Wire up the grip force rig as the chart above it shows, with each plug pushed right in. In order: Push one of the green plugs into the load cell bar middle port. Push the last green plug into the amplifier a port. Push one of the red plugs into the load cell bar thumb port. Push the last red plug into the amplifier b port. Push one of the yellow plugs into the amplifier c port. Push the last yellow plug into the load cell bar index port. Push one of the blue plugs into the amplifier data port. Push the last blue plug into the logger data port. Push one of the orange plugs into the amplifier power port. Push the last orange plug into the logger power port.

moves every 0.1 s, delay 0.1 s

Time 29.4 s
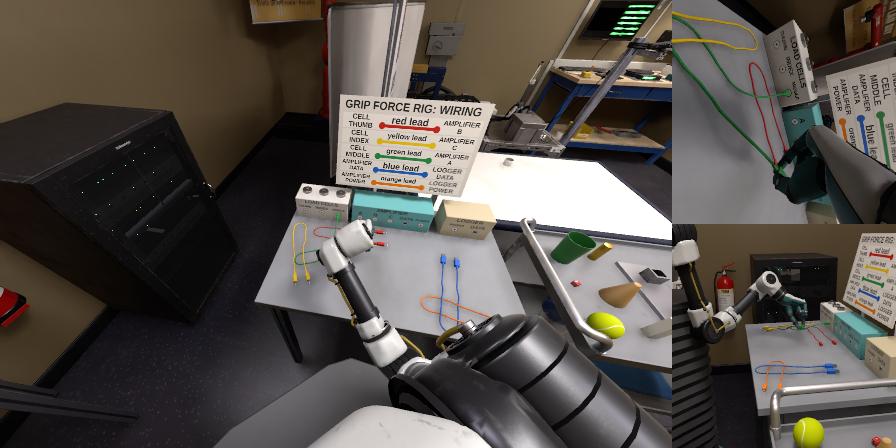C545 R524644370547587516467501594000t515536624i516558626m507544566r490540558l479540553e536634274

R495498518500472501500t502516495i503485494m500500497
R495499518500472501500t502516494i503484493m500501498r499501499l500501499
R496499519500472501500l500501499
R496499519500472501500i502484494r500501499
R497500519500472501500
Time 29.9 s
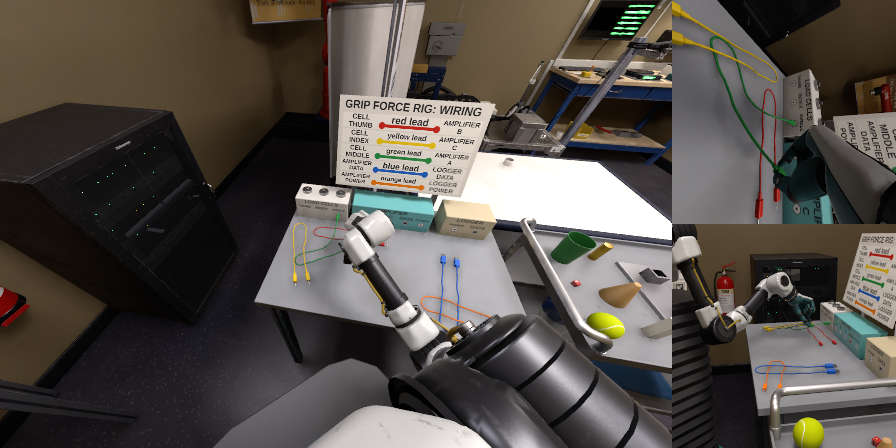C545 R521644381534587536427501568000t515537624i516558625m507545563r490542556l478542551e555629282

R497502519500471501500
R498505520500471501500
R499507520500474501500
R500510522500477501500
R501511522500483501500
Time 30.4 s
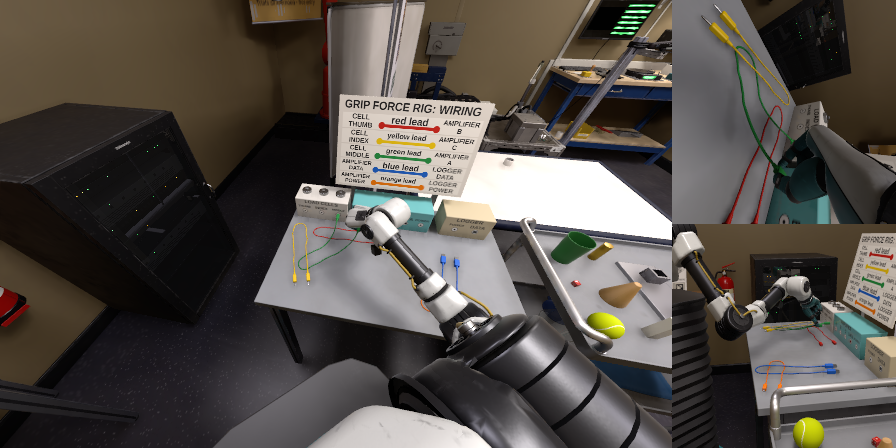C545 R520647391514587547404500528000t515537624i516558625m507545563r490542556l478542551e568619293

R501509520500490500500
R501505516
R501502512t502513496i502486495r499501500
R501500507t501507498i501491497
Rt501506498i501492497
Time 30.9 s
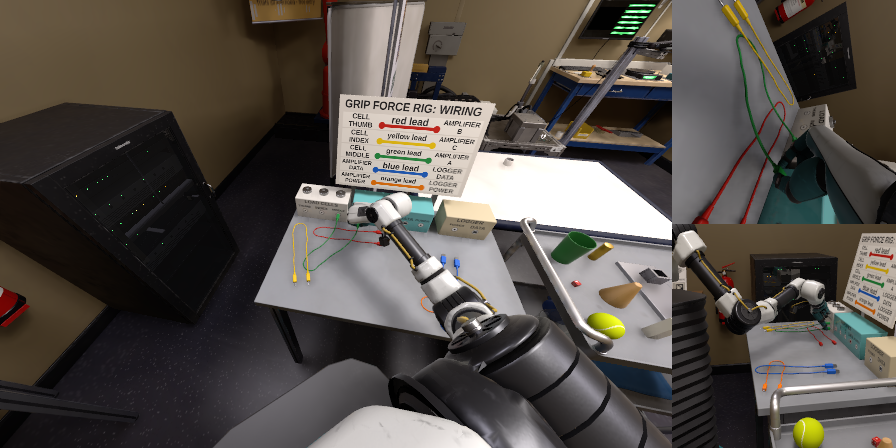C545 R520650399510587548402500519000t515537624i516558625m507545563r490543556l478542551e565617299

Ri501493498
hold
hold
R501498501500499500500t501509498i501490497
R502498503500498500500i502490496
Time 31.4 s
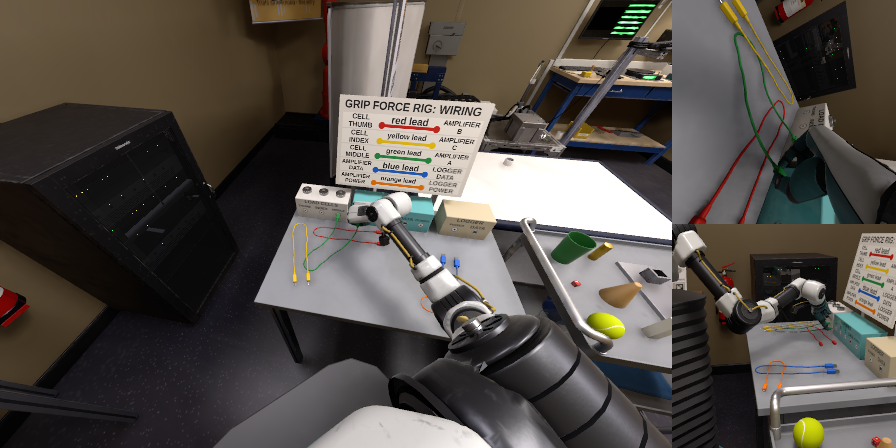C545 R521651399509587548402500519001t515536624i516559626m507545563r490543556l478542551e565617299

R502498504t501509497i502489496
R501498503
R500498502t501510497i501490497
R500498502
R500498502500499500500
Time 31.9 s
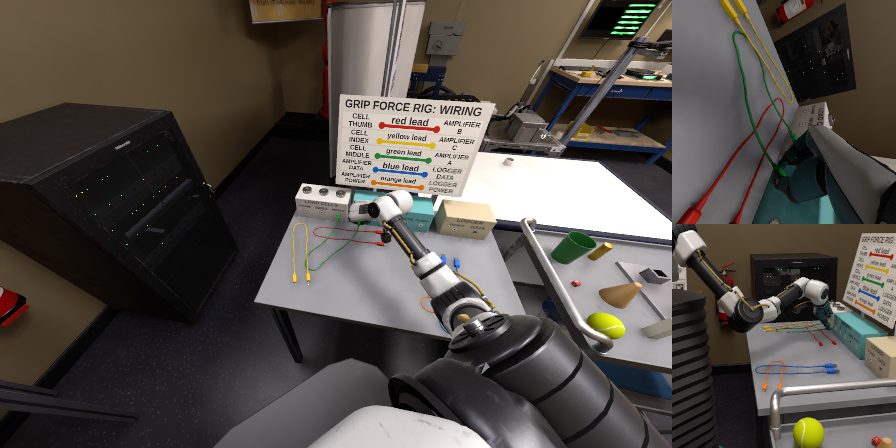C545 R521650402509587548402500517001t515536624i516558625m507545563r490543556l478542551e564616301

R501498503
R502498504500499500500
R501498504t501511496i502489496
R501498504501499500500t500513495i502486495
Rt500515494i503484494
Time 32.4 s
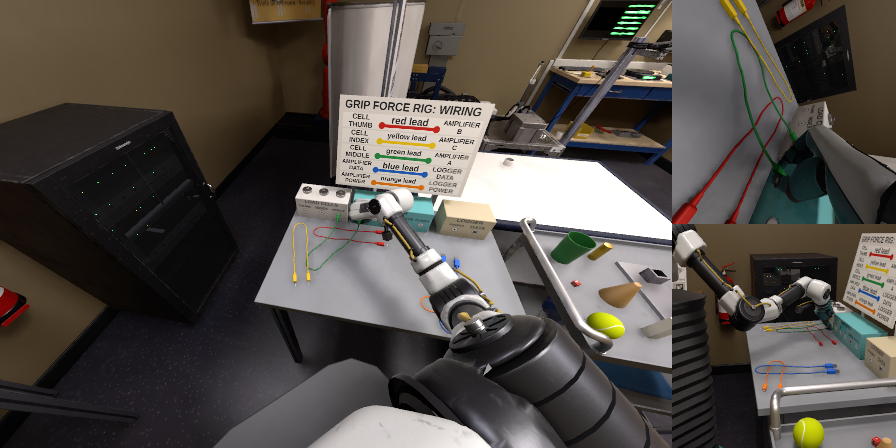C545 R522650403507587548401500516000t517537624i516558625m507545563r490543556l478542551e564615303

Rt500517494i503482493
R500499501500500500500t501519493i504480492
Rt501521492i504478491
hold
hold
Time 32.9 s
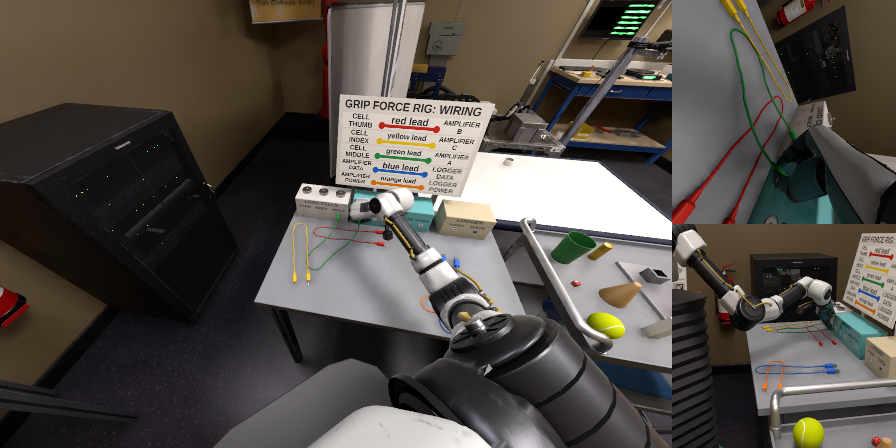C545 R522650404507587548401500515000t516537624i516558625m507545563r490543556l478542551e564615303

R501498501
R501498502500499500500t503529486i506470484
R502498503t503531485i506468483
R502498504501498500500t503532484i507467482
R503498505
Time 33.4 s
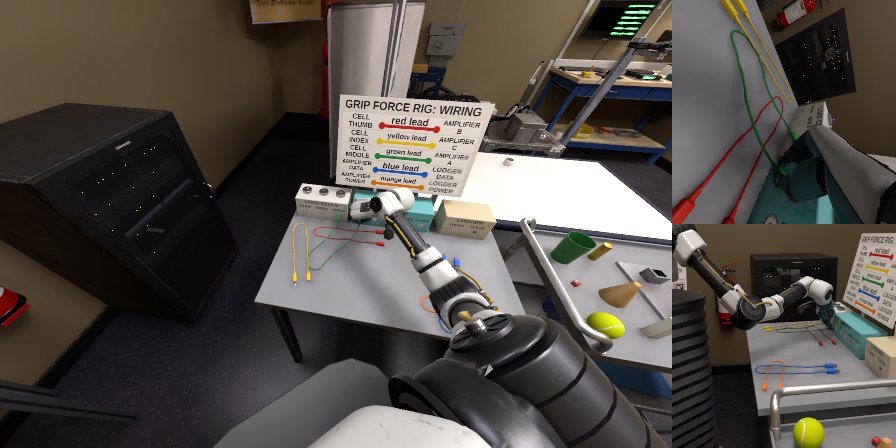C545 R522650404506587548401499514000t516538624i517558625m507545563r490543556l478542551e564614304

R503498506501498499500
R504498507
R504498508500499499500
R504498509
R504498510
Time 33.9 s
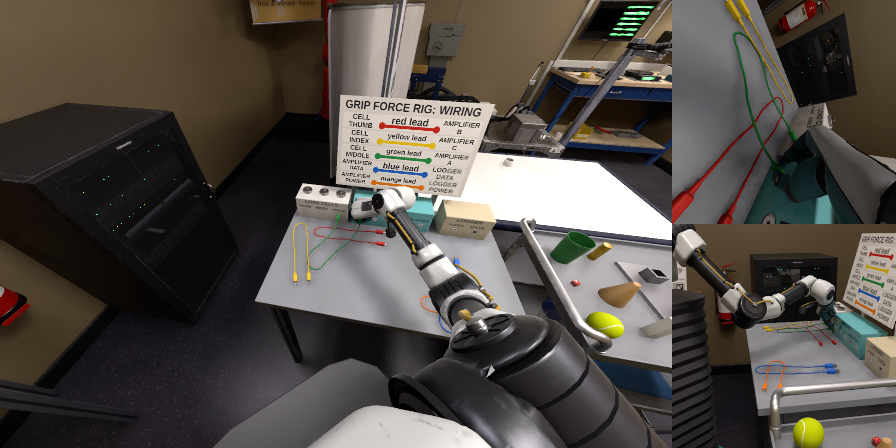C545 R523650406505588548401500511000t518538623i516558625m507545563r490543556l478542551e564613306

R504499510
R504499510
R504499509
hold
hold
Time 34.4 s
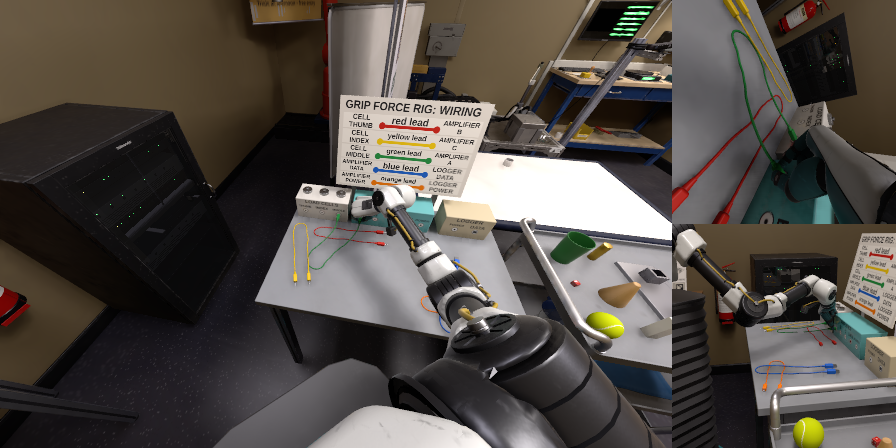C545 R523650407505588548401499511000t519539623i516559625m507545563r490543556l478542551e563613307

R503498504501500500500
R501498501500500500500
R500498498
R499498496t500524489i505474488
Rt501509497i502491497
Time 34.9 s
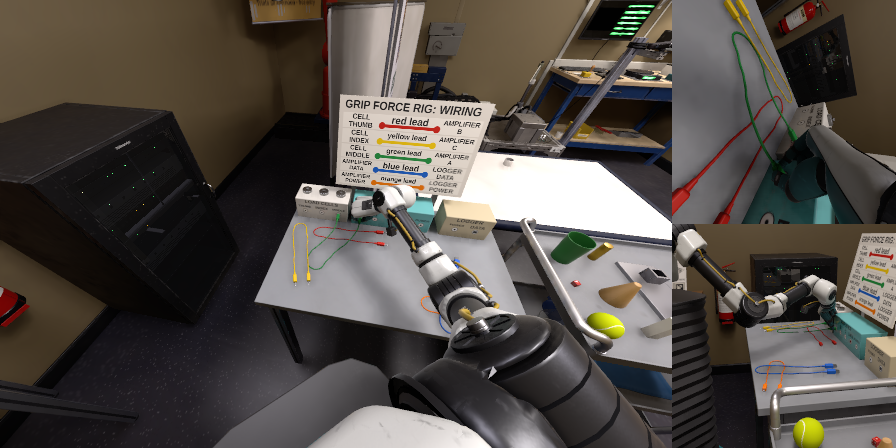C545 R523650405504588547401499510000t518539623i516559625m507545563r490543556l478542551e563613305

Rt501499500i500501500
Rt501497500i500503500
Rt501495500i500504500
Rt499491500i500505499m500498503r500499502l500498504
Rt497493500m500499503r500498506l500499503
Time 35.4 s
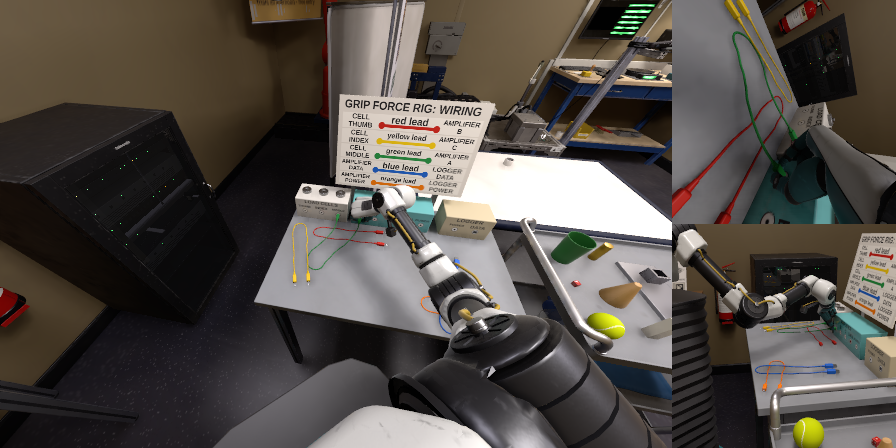C545 R523650405505588547401499511006t519533624i516564626m507545563r490543556l478542551e563613305

Rt497495501i499502500m500499507r500499504l501498506
R499497498t497496500i499503500m500500506r500499503l501500503
R499491494m500501505r500500502l500500503
R500485489500501500500t499498500i500501500m499501503l500500502
R504482485501507500500m499500502r500500502
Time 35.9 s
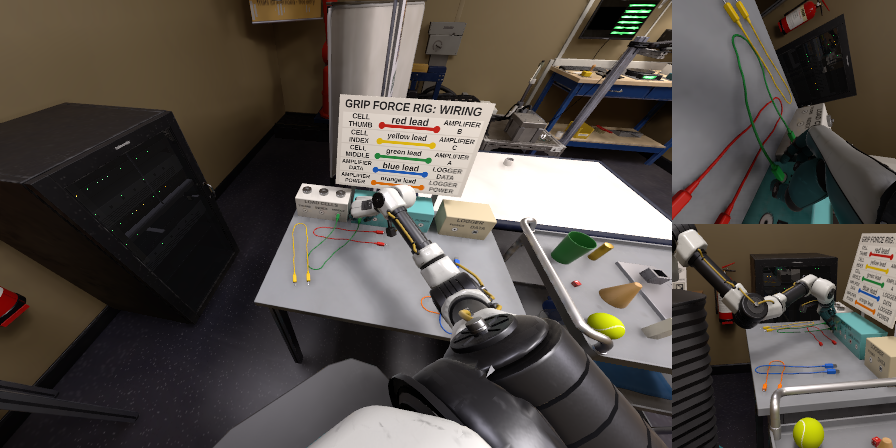C545 R523648403505588547401499511015t515526624i515568625m507544571r490541562l478540557e566613304

R508484484503514499500m500500502r500500502
R510490486504520499500m500500502r500500502l501500501
R510496490505525498500m500500502r500500502
R510501494505527498500
R509503496506528497500l500499501
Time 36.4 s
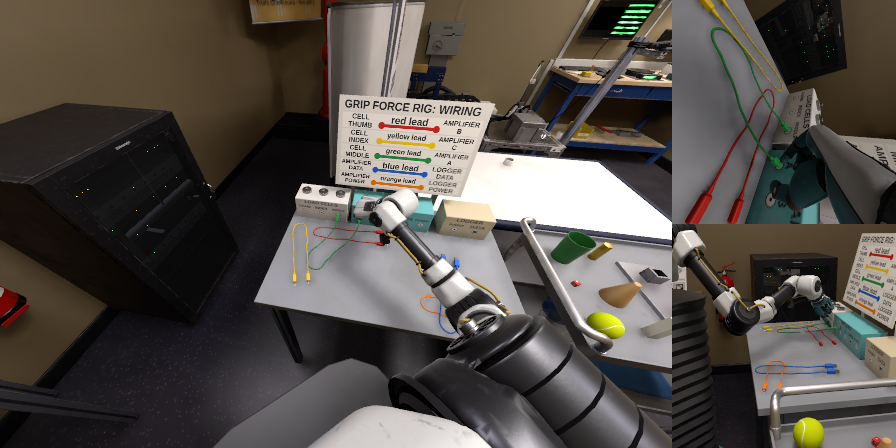C545 R528644398523585548410500544015t515526624i515568625m506544574r490541565l479540559e569618294

R509504497505528496500r500499501
R510505497505528496500
R510506498504528495500
R511507499504528495500
R511506499503523495500
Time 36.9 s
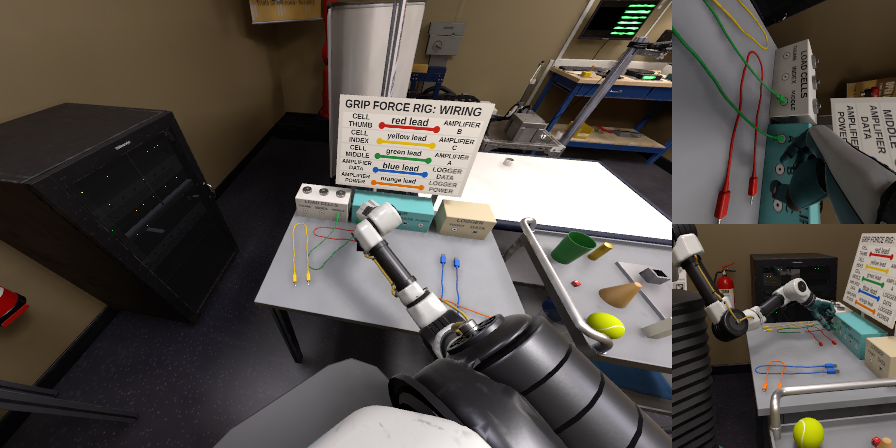C545 R535647396549579537441499580015t515526624i515568625m506544574r490540566l478539560e554627289

R511505498502517496500
R508504498501510497500
hold
hold
hold
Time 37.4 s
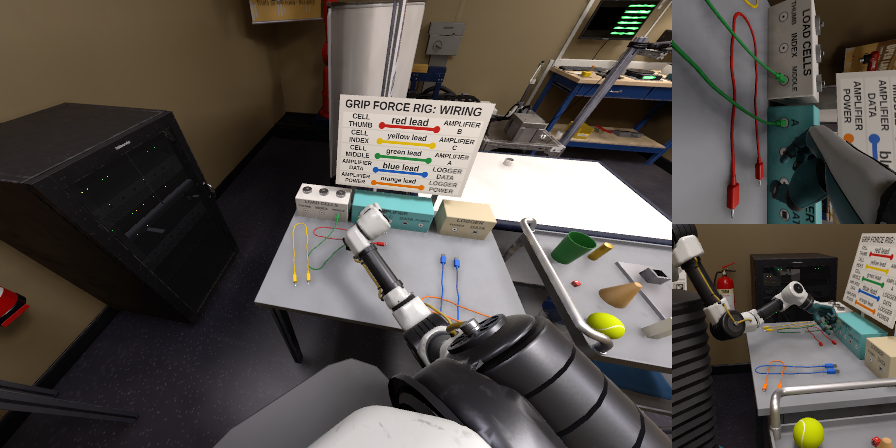C545 R538649396557577530454500589015t515526624i515568625m506544574r490540566l478539560e549628289

R503505501
R507513503
R508519503
R506519502
R503515501
R500510499500501500500t500501500i500498500
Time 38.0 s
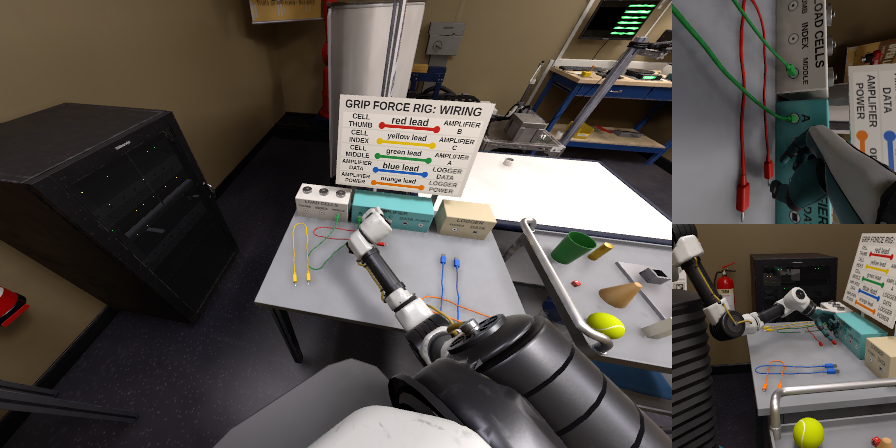C545 R541656397557577529454500589015t515526624i515568625m506544574r490540566l478539560e550628288

R498505497500505500500t500500501i500499500
R497501496500509500500t500501500i500498500
R495498494500515500500i499500500
R494498492500519500500i500499500
R493498491500522500500
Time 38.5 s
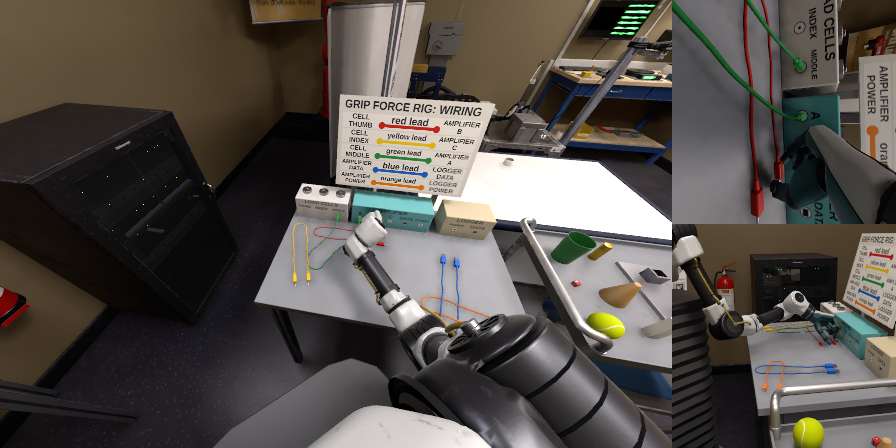C545 R540659396561577520468500595013t515527624i515567626m506544574r490540566l478539560e543629289

R493498491500523500500t500501500i500498500
R494498491500522500500i500499500
R495498492500518499500
R497498495500510499500
hold
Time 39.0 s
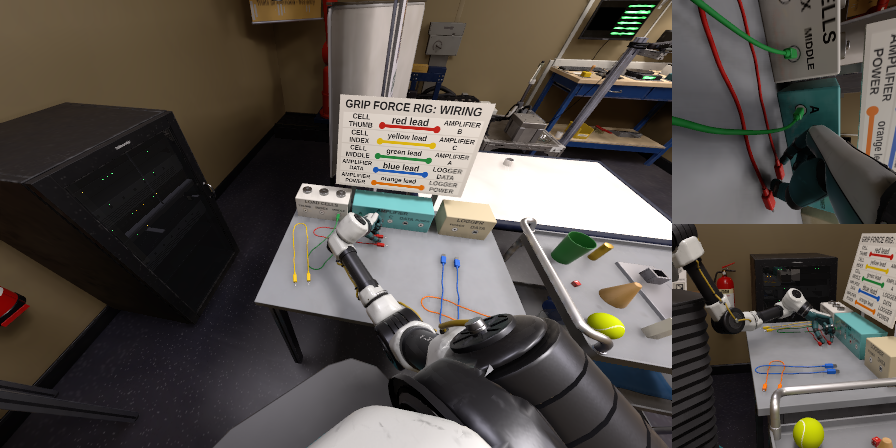C545 R538659391564577499502500600012t515528624i515566626m506544574r490540566l478539560e532628293

R500498499500501500500
hold
hold
R500499501500506500500t500504500i500494500
R500499503500512501500
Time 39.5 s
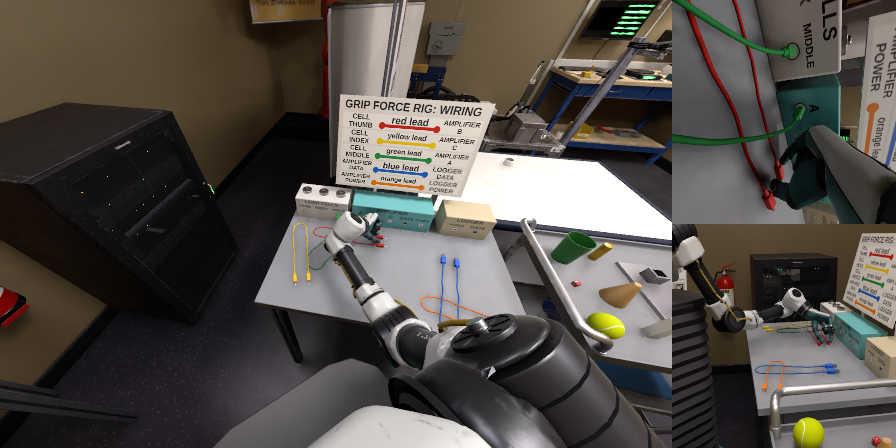C545 R538659391564577497504500600012t515528624i515566626m506544574r490540566l478539560e531627294

R500499504500515501500i500494500
R501499504501515502500t500504500i501493500
R501499502501510502500t500504500i501494500
Ri501494500
R500498498500501501500t500503499i501495498
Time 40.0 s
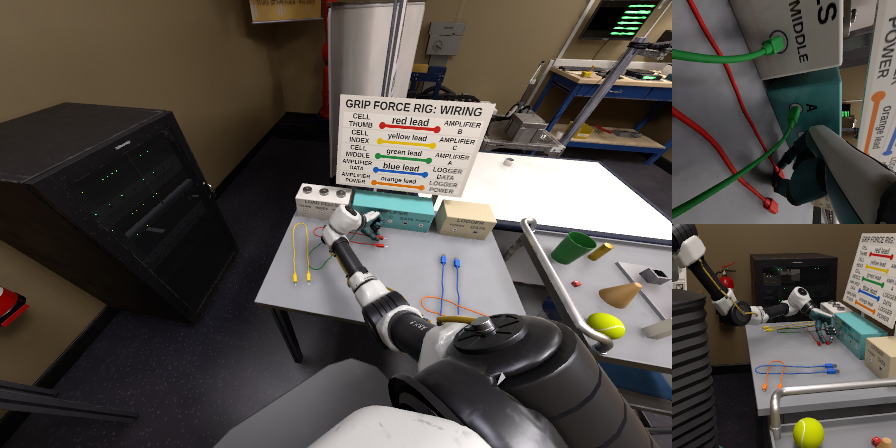C545 R538659392560578485525500597003t515533625i516557626m506544574r490540566l478539560e527623300

R500497498t501509497i502489496m500500498r500501498l501501498
R499490497t502516495i503484493m500500497r500500497
R498481495500499500500t501513496i502489496l501501497
R494470493500497500500t501508498i501493498m500500497r500500497
R487464492500494500500m500500497r500500497l500500498
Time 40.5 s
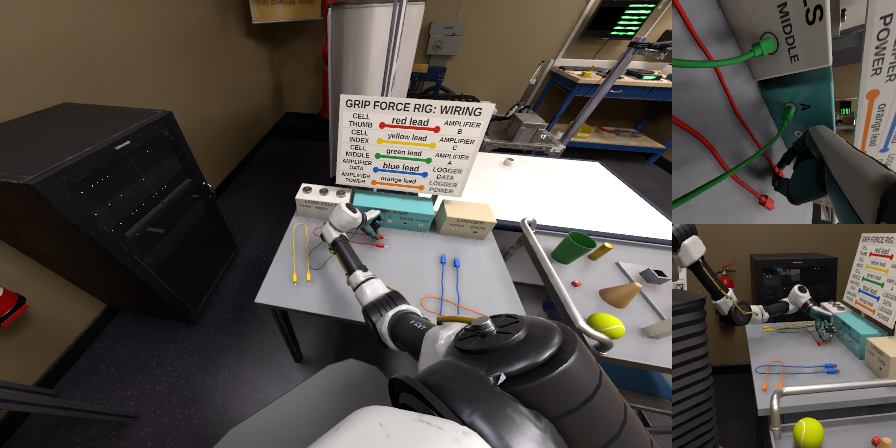C545 R538655391559579485525500597001t515534624i517555626m506544571r490540563l479540557e527624299

R474465494500486500500t501507498m500500497l500500498
R463472496500479499500m500500497r500500497l500500498
R458481499500473499500
R458489501500472500500m500500497r500501497l500501498
R459495503500471500500t501508498i500492497m500500497l500501498
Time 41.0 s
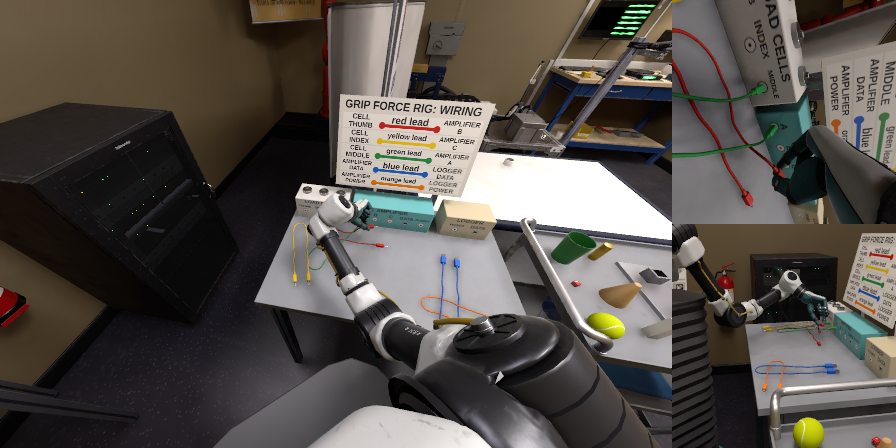C545 R523642391562578504494500600002t515533624i517556626m506544567r490540559l479540554e521626294

R459498503500471500500t502510497i501490496r500501498l500501498
R460498503500471500500t502512496i502488495m500501498r500501498l500501498
R459498503501471501500t502514495i502487495m500501498
R459498503500471501500t502515495i502486495r500501499
R460498503500471501500t503517494i503484493r500502499
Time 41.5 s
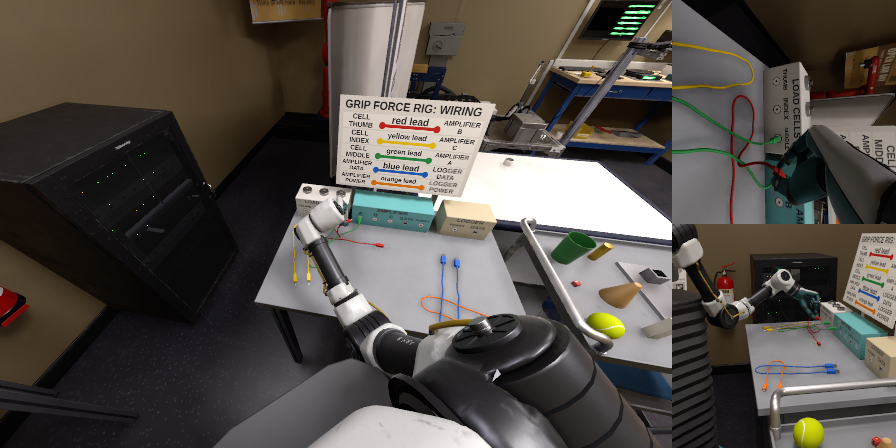C545 R502641394553578533447500585002t515534624i516555625m506545563r490542556l478542551e515627289

R460498504500471501500
R461498504500471501500
R460498505500471500500
R461500505500471500500
R462504507500473501500
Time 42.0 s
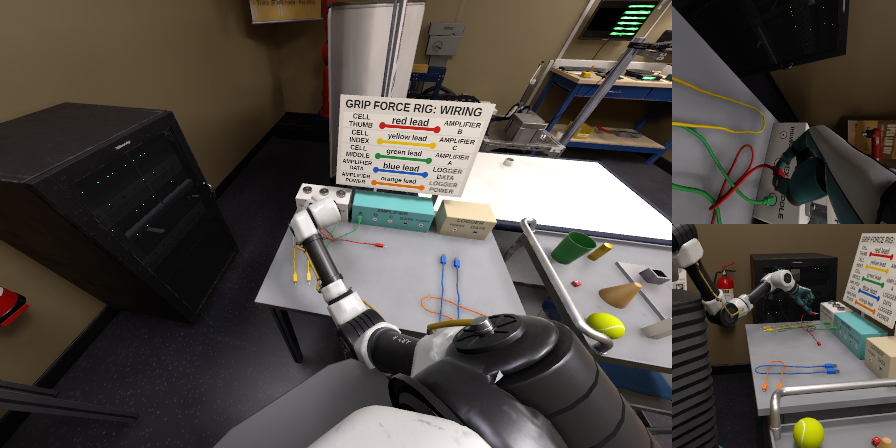C545 R482641398531579553413501549001t515534624i518555625m506545563r490543556l478542551e512625292

R464508509500476501500
R471513511500483501500
R480518512500489500500
R490516514500494500500t505516495
R496511515
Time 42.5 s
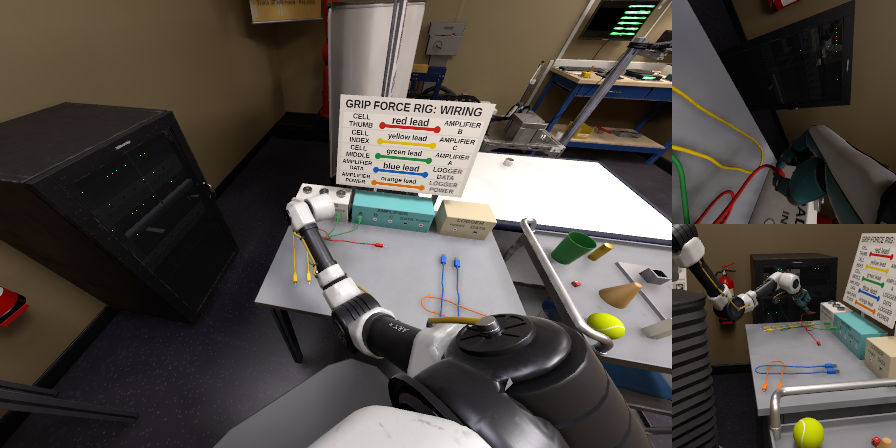C545 R467648404513579560402501520001t515534624i518555625m506545563r490543556l478542551e510620300

R500505513
R501502509t505515495i500486495
R501498505t504510497i499492497
R500498501t504507498i499494498
hold
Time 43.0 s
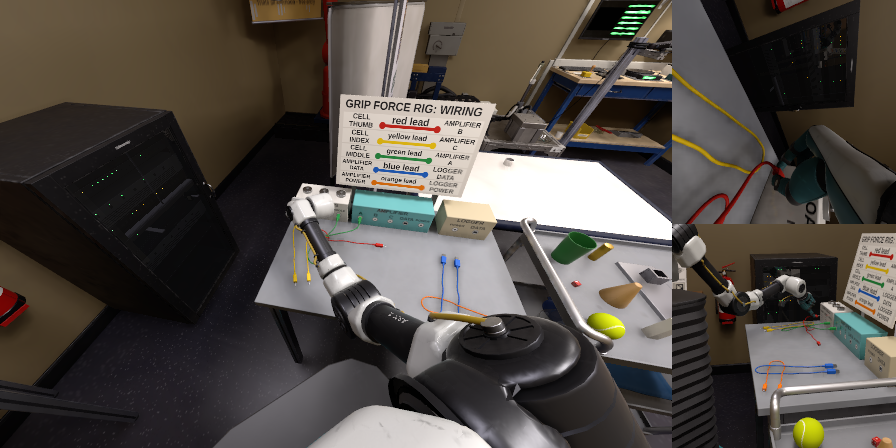C545 R467650409512579560402500519002t517534624i516556626m506545563r490543556l478542551e510617303

Rt502507498r500500501
Rt501507498
hold
hold
R500498498
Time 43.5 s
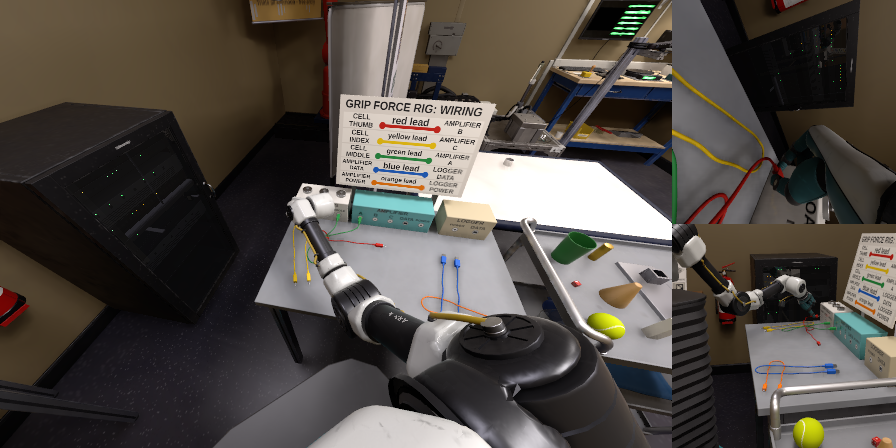C545 R467650410512579561402500519002t518534624i516556626m506545563r490543557l478542551e510617303

hold
hold
Rt500507498m500500501
hold
hold
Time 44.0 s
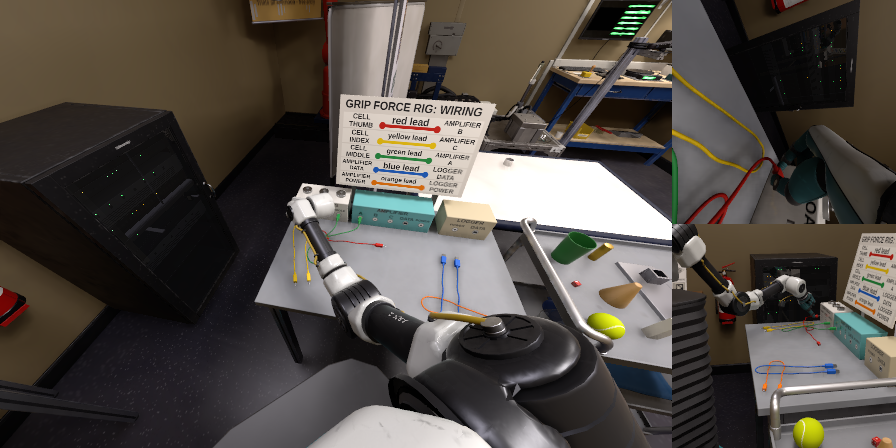C545 R467650409512579561402500519002t517534624i516556626m506545563r490543557l478542551e510617303

R499498499500499500500
R499498500499495500500t500509497i501491497
R499498502499491501500t500510497m500500499r499500499
R500498503499492501500i502490497
Rt501510497
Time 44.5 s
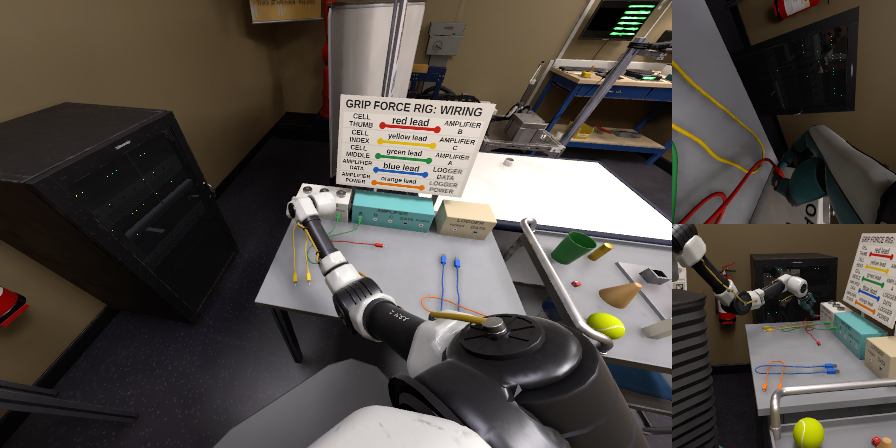C545 R467651410507579560401500511002t516534624i516556626m506545563r490543556l478542551e512616306

R500498501
R500498501
R500497502
R500498502
R501498503
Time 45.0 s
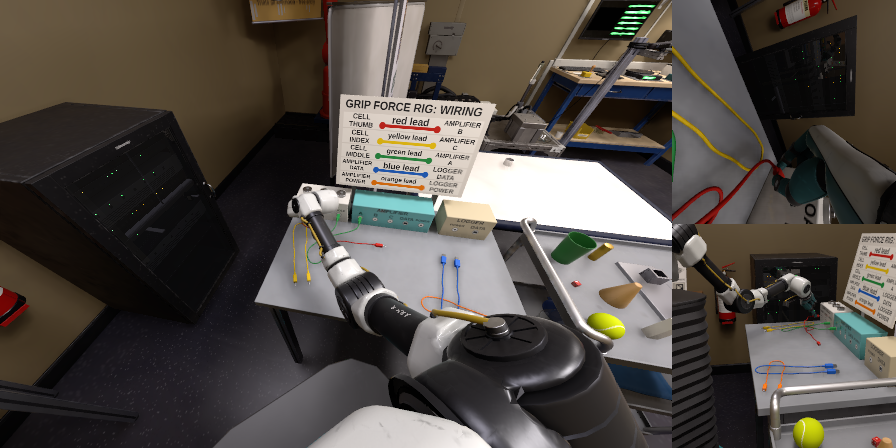C545 R467651411505580560400500509002t516534624i517556626m506545563r489543556l478542551e512615308

R502498504501499500500
R502497505t502512496i502487495
R502498506501499500500t501515495i502485494
R502499504500499500500t501517495i502483493
R502498503t500519494i502481492
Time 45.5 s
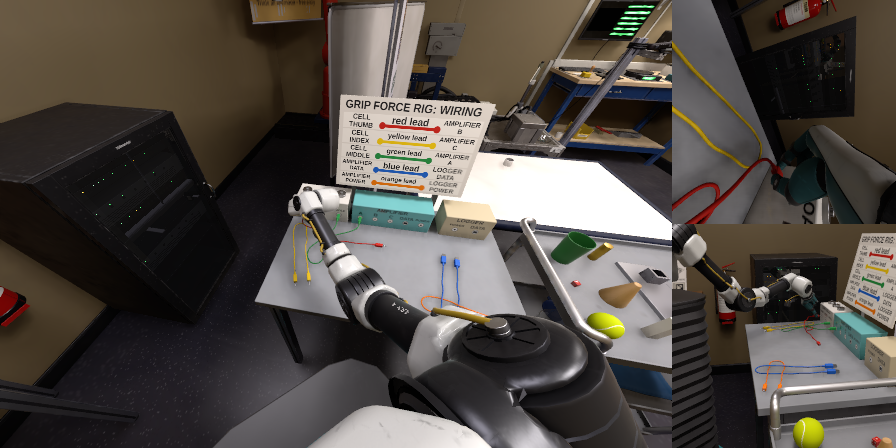C545 R467651413504580560400499508001t518534624i517556626m506545563r489543556l478542551e513613310

Rt500521492i503479491
Rt500522491i504479490
hold
Rt499521492
R500498500t499519493i503480491
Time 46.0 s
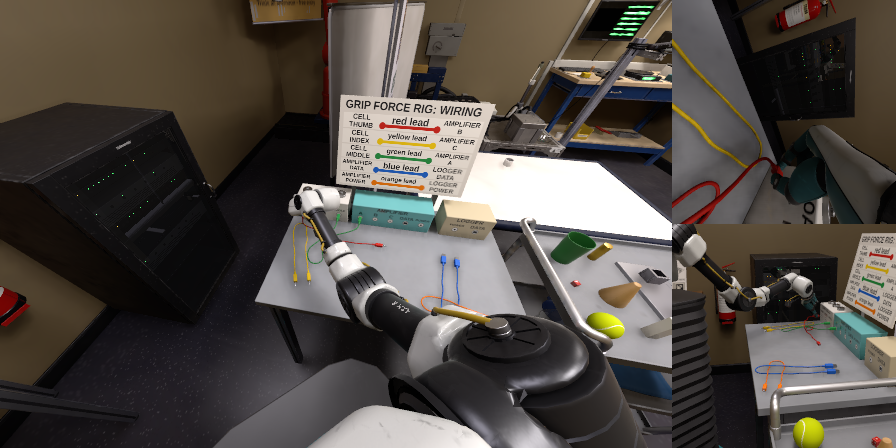C545 R467650413504580560400499507001t518535624i517556625m506545563r489543556l478542551e513613310

R499498497500500500500t499518494i503481492
R498499494
R498499492t500517494i503482493
R498498492t500514496i502486495
Rt500508497i502491497
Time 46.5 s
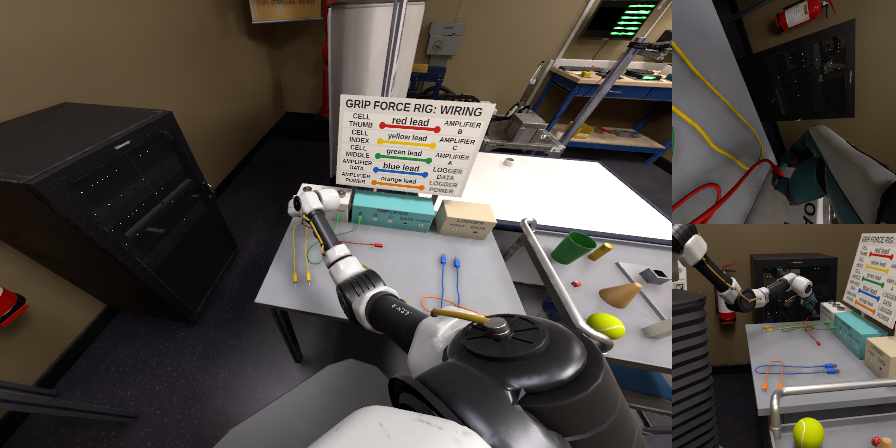C545 R467651411504580560400499507001t516534624i516556626m506545563r489543556l478542551e513615307

R499497497t500507498i501492497
hold
hold
hold
R500499499500504500500
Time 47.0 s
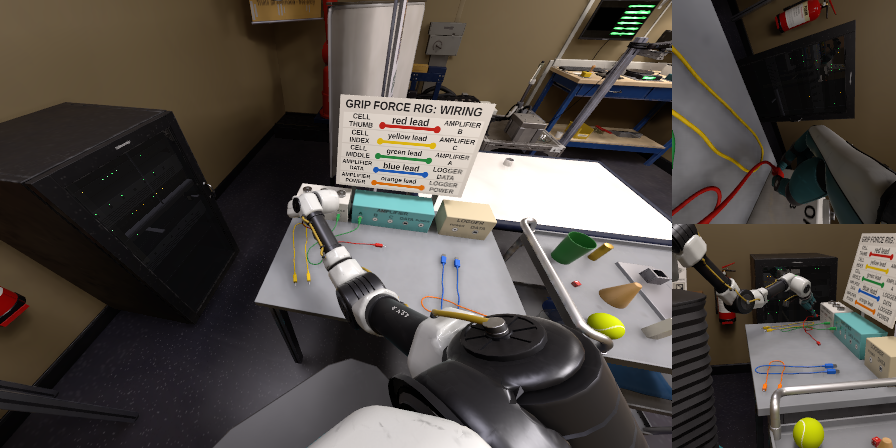C545 R466650410504580560400499507002t515533624i516556625m506545563r489543556l478542551e513615307

R499499499501507500500
R498499499501509500500
R498498499501510499500
R499498500501510499500
R499498499501509499500
